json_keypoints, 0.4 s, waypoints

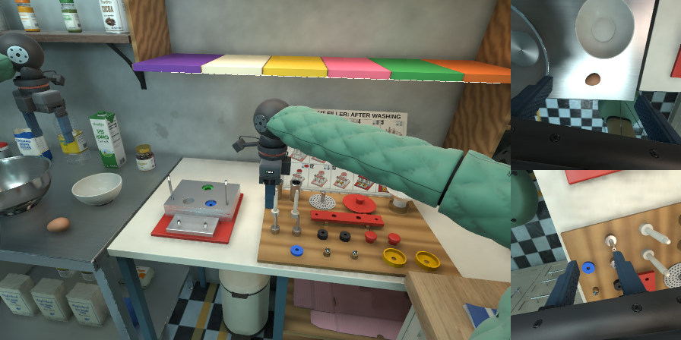R 750 -146 155, 0 0 -100, 98 19 0, 46. L 674 458 271, 0 0 -100, 0 -100 0, 110. Base. Camera 202 -290 551, 83 28 -49, 32 -95 1
{"right": {"points": [749.6, -146.0, 274.6, 717.3, -152.4, 154.5, 782.6, -139.8, 154.7]}, "left": {"points": [673.9, 458.0, 390.5, 673.7, 393.0, 270.5, 673.7, 523.0, 270.6]}, "base": [0.0, 0.0, 0.000]}

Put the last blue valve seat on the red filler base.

{"right": {"points": [732.6, -219.1, 219.8, 696.2, -226.0, 99.9, 768.7, -212.1, 99.8]}, "left": {"points": [674.0, 458.1, 390.3, 673.8, 393.2, 270.3, 673.7, 523.2, 270.3]}, "base": [-0.1, -0.1, 0.000]}
